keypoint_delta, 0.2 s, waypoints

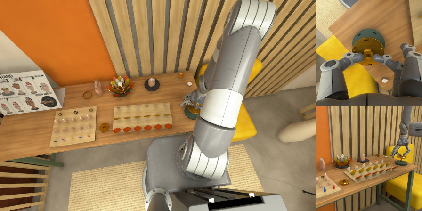R 262 893 469, 0 100 0, -90 0 43, 23, tips 0 -27 159, 30 95 177, 0 20 161, -30 95 176. Base. Head -6 62. Camera 989, 0 88 47, 100 0 0

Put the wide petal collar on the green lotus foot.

R500503501487500507513500494t500513493i500500500m500480489r500500500
